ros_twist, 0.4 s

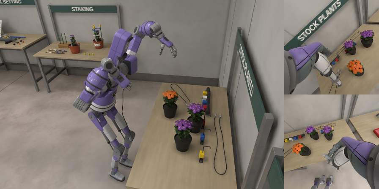R 340 -225 475, -20 59 -78, 88 -25 -41, 8, tips 15 35 124, 24 59 125, 5 59 125, -10 43 56. L 430 222 526, 0 0 -100, -100 0 0, 96, tips 15 12 123, 21 -106 124, 4 -106 125, -13 -107 122. Base. Camera 1073 -1288 1231, -43 72 -54, 88 48 -5

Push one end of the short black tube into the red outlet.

right_twist: {linear: {x: 0.004, y: -0.215, z: 0.100}, angular: {x: 0.23, y: -0.51, z: 0.24}}
right_gripper: {position: 0.000}
right_thumb: {thumb_x: 0.000, thumb_y: 0.000, thumb_z: 0.000}
right_index: {index_x: 0.000, index_y: 0.000, index_z: 0.000}
right_middle: {middle_x: 0.000, middle_y: 0.000, middle_z: 0.000}
right_ring: {ring_x: 0.000, ring_y: 0.000, ring_z: 0.000}
left_twist: {linear: {x: 0.000, y: 0.000, z: 0.000}, angular: {x: 0.00, y: 0.00, z: 0.00}}
left_gripper: {position: 0.096}
left_thumb: {thumb_x: 0.000, thumb_y: 0.000, thumb_z: 0.000}
left_index: {index_x: 0.000, index_y: 0.000, index_z: 0.000}
left_middle: {middle_x: 0.000, middle_y: 0.000, middle_z: 0.000}
left_ring: {ring_x: 0.000, ring_y: 0.000, ring_z: 0.000}
cmd_vel: {linear: {x: 0.000, y: 0.000}, angular: {z: 0.000}}
